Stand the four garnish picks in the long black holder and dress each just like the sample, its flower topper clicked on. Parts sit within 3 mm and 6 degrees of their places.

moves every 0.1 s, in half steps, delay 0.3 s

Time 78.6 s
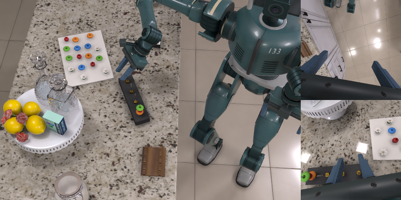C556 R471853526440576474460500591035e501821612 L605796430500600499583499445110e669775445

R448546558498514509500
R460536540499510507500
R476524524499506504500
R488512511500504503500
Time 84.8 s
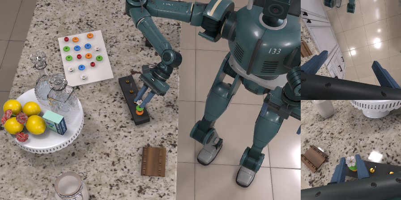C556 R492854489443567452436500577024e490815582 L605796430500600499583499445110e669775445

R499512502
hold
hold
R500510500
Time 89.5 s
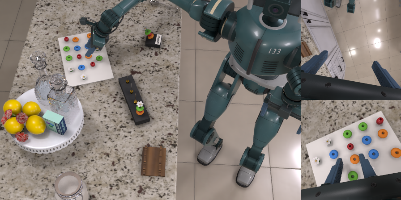C556 R436867568449586497496500600041e513827625 L605796430500600499583499445110e669774445

hold
hold
R500514497
R500528497
R500534497
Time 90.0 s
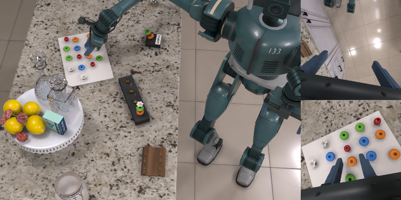C556 R435869570450587498497500600041e513827626 L605796430500600499583499445110e669774445

R501532498
R501524498
R500516500
hold
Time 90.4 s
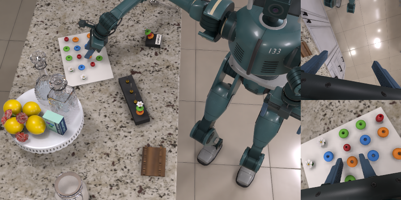C556 R434873569450587498497500600041e512826625 L605796430500600499583499445110e669774445

R500502500
R500500500500500500480
hold
hold
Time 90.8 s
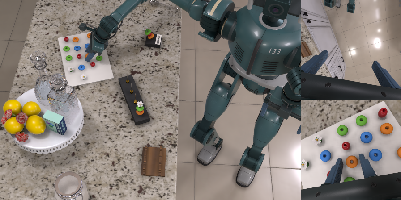C556 R435877569450587498497500600041e512826625 L605796430500600499583499445110e669774445

hold
hold
hold
R500498500
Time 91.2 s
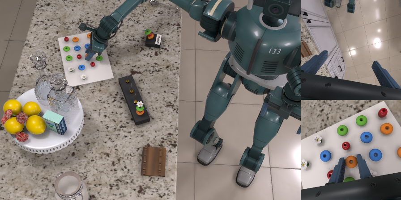C556 R435877569450587498497500600029e512826625 L605796430500600499583499445110e669774445

R500480500500500500490
R500462500
R500460500
R500470500
R500484497
hold
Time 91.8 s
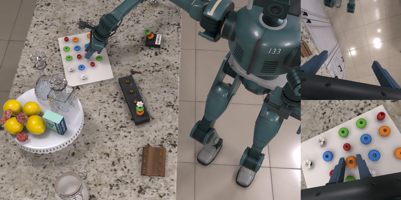C556 R435873569450587498496500600028e512826625 L605796430500600499583499445110e669774445

R500500500
hold
hold
hold
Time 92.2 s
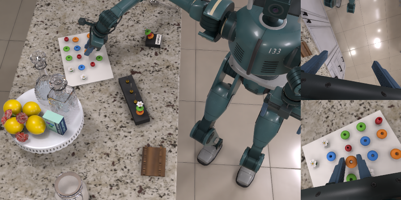C556 R435869569450587498497500600028e512826625 L605796430500600499583499445110e669774445

R514484483500496500500
R529466464500490500500
R542450444500484500500e492506491
R552442432500482500500
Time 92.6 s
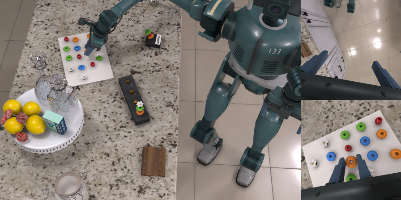C556 R435869569450587498496500600028e512826625 L605796430500600499583499445110e669774445

R557444425500480500500
R562452419501478498500
R566464417501476498500
R569474414500474500500
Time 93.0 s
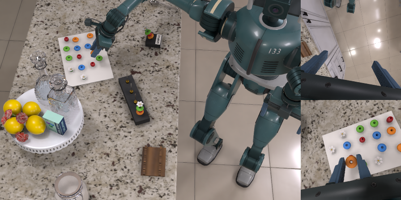C556 R445858556450586492484500599028e511826623 L605796430500600499583499445110e669775445

R571488411498474499500
R571494408498476499500
R571498408500474500500
R570498410500474500500
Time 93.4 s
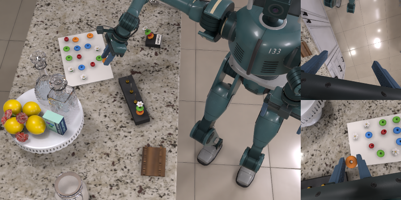C556 R459850538452586483467500594028e505823617 L605796430500600499583499445110e669775445

R571500411500474500500
R572500414498476499500e473478435
R562502426498478499500e479476440
R548504441500482500500
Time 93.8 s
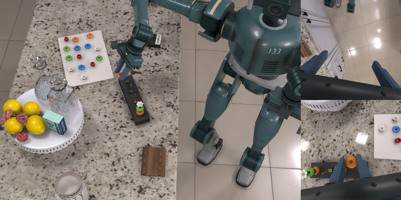C556 R474850518456586475450500586028e498819606 L605796430500600499583499445110e669775445

R529514464500488500500
R514518483
R505512494498498499500
hold
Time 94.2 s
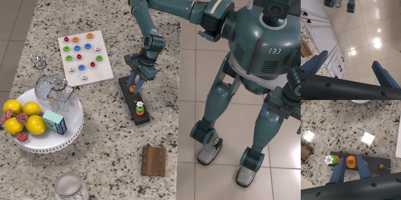C556 R486851503461587469437500578028e493814593 L605796430500600499583499445110e669774445

hold
hold
R499506502
R499510502
R500518500
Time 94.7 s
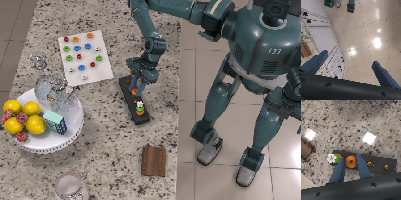C556 R487853502462587468436500577028e493815592 L605796430500600499583499445110e669774445

R501526498
R501540498
R500550500
R500548500
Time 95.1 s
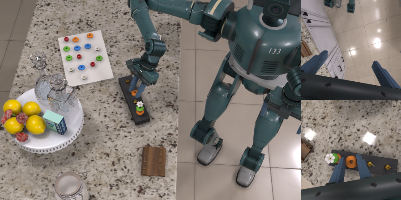C556 R487856502462587468436500577028e493815592 L605796430500600499583499445110e669774445

R502540501
R502526501
R500516500
hold
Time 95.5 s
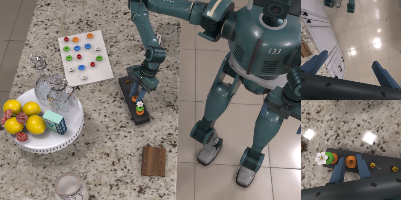C556 R487866502462587468436500577028e492818592 L605796430500600499583499445110e669774445

R500502500500500500515
R500502500500500500509
hold
hold
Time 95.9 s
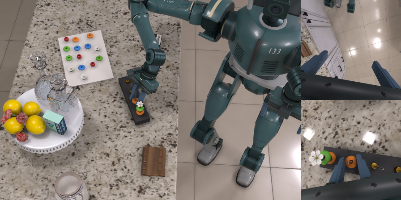C556 R487869502462587468436500577028e492819592 L605796430500600499583499445110e669774445

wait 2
R502472501
R503444505
R498422512500502500500
R488420524500504500495
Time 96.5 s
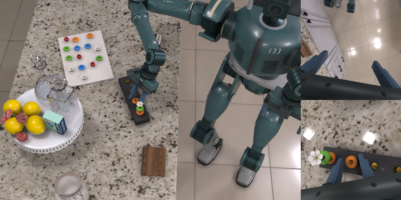C556 R487869502462587468436500577037e492819592 L605796430500600499583499445110e669774445

R462446547500510500500
R439478569500514500500
R425498581500516500500
R421502583500518500500
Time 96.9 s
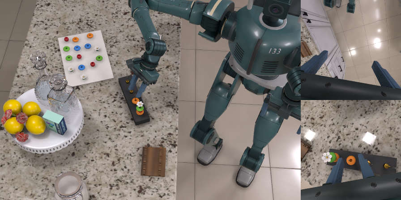C556 R487854505461586468437501578032e493816595 L605796430500600499583499445110e669774445

R422506581502518501500
R425510581502518501500
R427520582500518500500e531522545 Le502500501
R429528579500516500500e530524539
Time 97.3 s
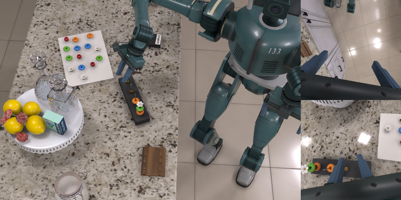C556 R472852521458586473447501585032e499820609 L605796430500600499583499445110e669774445

R430536577500516500500
R433544574502516501500
R443546565502514501500
R453542555500510500500
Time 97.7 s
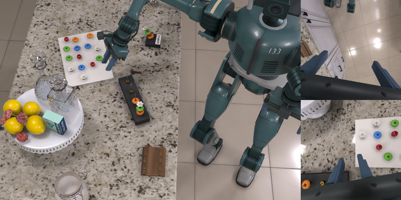C556 R456855538455587478458501591032e506824619 L605796430500600499583499445110e669774445

R466532539500508500500
R479520527
R490510512
R497502503500502500500
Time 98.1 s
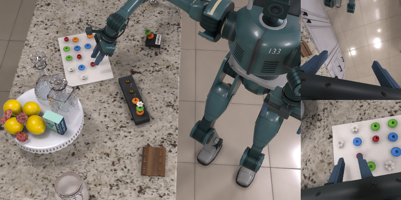C556 R443865553453587483467500594032e511825624 L605796430500600499583499445110e669774445

hold
hold
hold
R498516499
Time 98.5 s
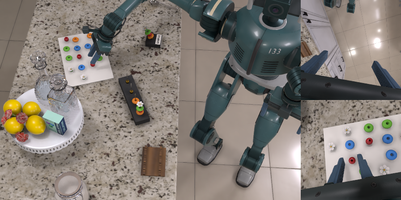C556 R441868556453587485469500595032e511825625 L605796430500600499583499445110e669774445

R498530499
R498536499
R498532499e502504501
R498524499e502508501
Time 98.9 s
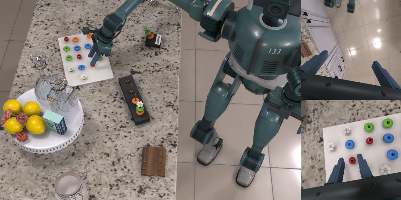C556 R440870556453587485470500595032e511825624 L605796430500600499583499445110e669774445

R500514500
R500508500
hold
R500500500
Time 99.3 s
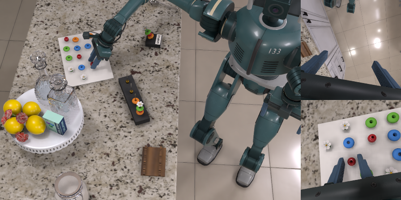C556 R440876556453587485470500595032e511826624 L605796430500600499583499445110e669774445

R500498500500500500480
hold
R500500500
hold
hold
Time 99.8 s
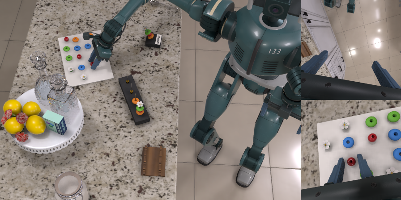C556 R440876556453587485470500595032e511826624 L605796430500600499583499445110e669774445

hold
R500498500500500500492
R500480500
R498460499
R498458499
R500468500
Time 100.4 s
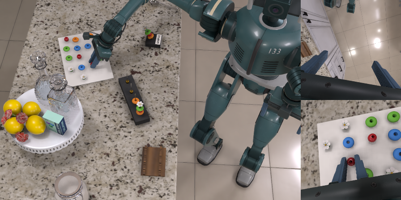C556 R440876556453587485470500595020e511826624 L605796430500600499583499445110e669774445

hold
R500494500
hold
hold
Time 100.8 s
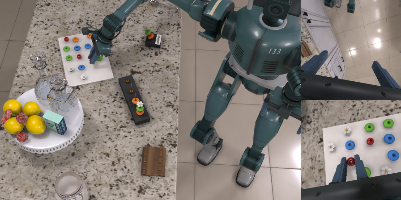C556 R440869556453587485470500595020e511826624 L605796430500600499583499445110e669774445

R511484486500496500500
R526466467500494500500
R543448447500490500500
R554442436500488500500
R563444430500486500500
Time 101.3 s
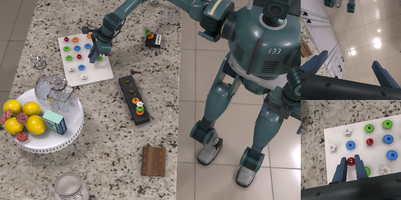C556 R441867555453587484469500595019e511825624 L605796430500600499583499445110e669774445

R569454427500484500500
R571468421500484500500
R571480418501484498500
R572490417501482498500
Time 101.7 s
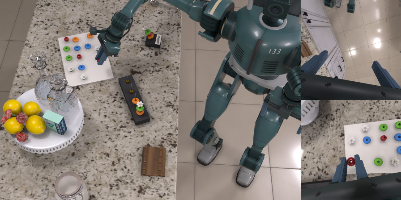C556 R452855542454586480461500592019e507824620 L605796430500600499583499445110e669774445

R573496415498482499500
R575498416498482499500
R572496419500482500500e473476435
R565500429500486500500e476474437
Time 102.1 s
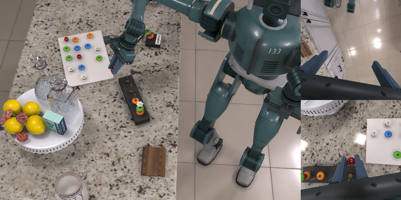C556 R467850524457587475450500586019e500820610 L605796430500600499583499445110e669774445

R552502442500488500500
R536512465
R518516484498496499500
R507512495
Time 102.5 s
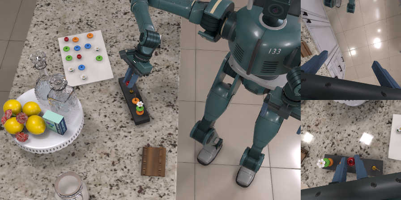C556 R482849507460587470440500580019e494815596 L605796430500600499583499445110e669774445

hold
hold
hold
R498506499
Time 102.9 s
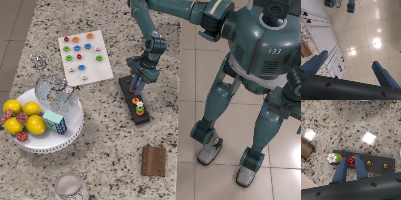C556 R487852502462587468436500577019e493814592 L605796430500600499583499445110e669774445

R500514497
R501524498
R502534501
R499548502
R499554502
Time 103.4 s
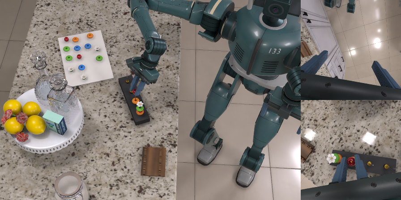C556 R487853502462587468437500577019e492815592 L605796430500600499583499445110e669774445

R500542500
R502524501
R502510501
R500502500500500500514
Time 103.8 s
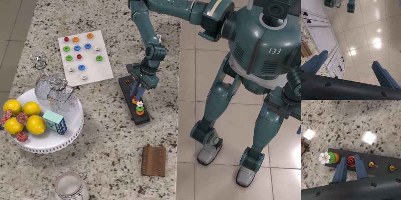C556 R487863502462587468437500577019e492817592 L605796430500600499583499445110e669774445

R500502500500500500510
hold
R500500500
hold
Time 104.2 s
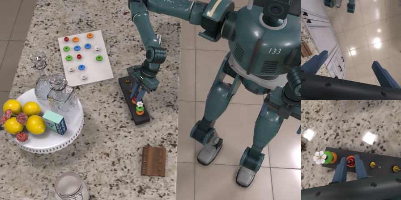C556 R487866502461586468436500577021e493818592 L605796430500600499583499445110e669774445

hold
R502472501
R502444507
R494430523501504498500
R479432542501510498511
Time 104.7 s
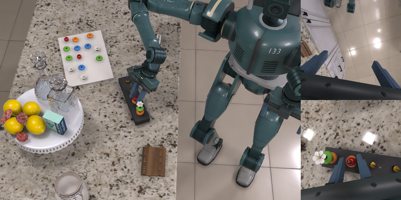C556 R487866502461586468436500577029e493818592 L605796430500600499583499445110e669774445

R457460566500518500500
R440492585500526500500
R432506594502528501500
R435508591502528501500
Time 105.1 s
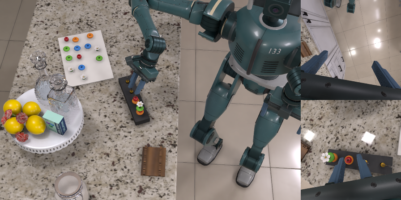C556 R486853507461587469439500579034e494816596 L605796430500600499583499445110e669774445

R436508590500528500500
R436510590500526500500e537524553 Le502500501
R435520591500526500500e537526547
R436530590500526500500e536522542
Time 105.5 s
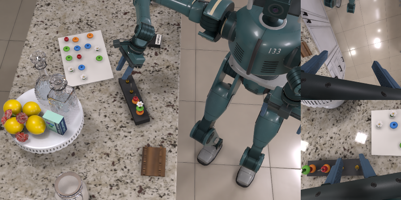C556 R472852526455587478456500590040e501820611 L605796430500600499583499445110e669774445

R439540589502526501500
R442546585502524501500
R450548572500522500500
R457542560500518500500
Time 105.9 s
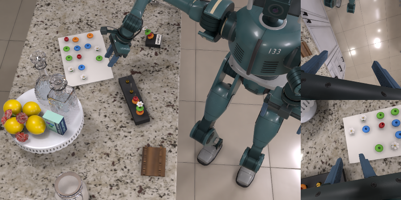C556 R459856546452587487474501597040e509825622 L605796430500600499583499445110e669774445

R471530543502514501500
R483518527502508501500
R492508514500504500500
hold
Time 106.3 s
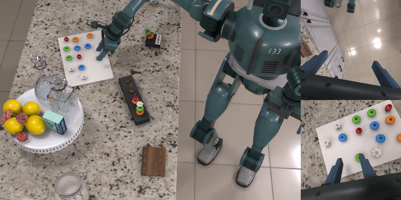C556 R448866562451587495490500600040e515826627 L605796430500600499583499445110e669774445

R500500500
hold
hold
R507514501e506510505
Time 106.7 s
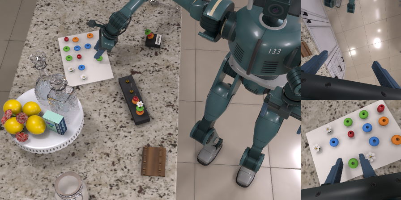C556 R445869566450587497494500600040e515826628 L605796430500600499583499445110e669774445

R510528500
R507534501
R502536501
R499526502
R500514500
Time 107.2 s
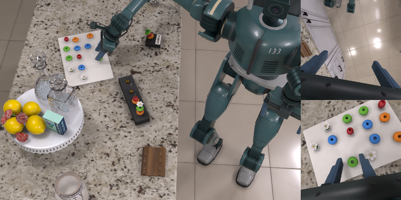C556 R446872566450587497494500600040e516828629 L605796430500600499583499445110e669774445

hold
R500502500
R500502500500500500480
hold
